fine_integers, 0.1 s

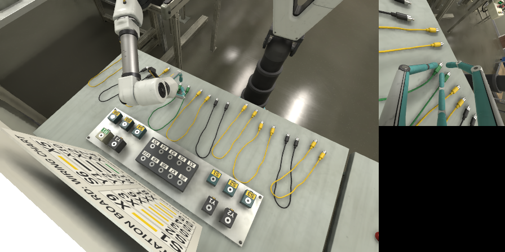R 309 -340 32, -71 -10 -70, -38 89 26, 25, tips 0 -19 199, 16 10 200, -16 9 200. Base. Camera 772 -46 688, -40 -22 -89, -45 89 -2
30947,-34026,3247,5962,-22728,-1153,2499,0,-1911,19946,1615,954,19980,-1642,918,19979,0,0,0

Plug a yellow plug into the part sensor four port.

31005,-34276,3639,7405,-21715,-1745,2534,0,-1870,19986,1640,980,19990,-1606,906,19969,-5,19,1
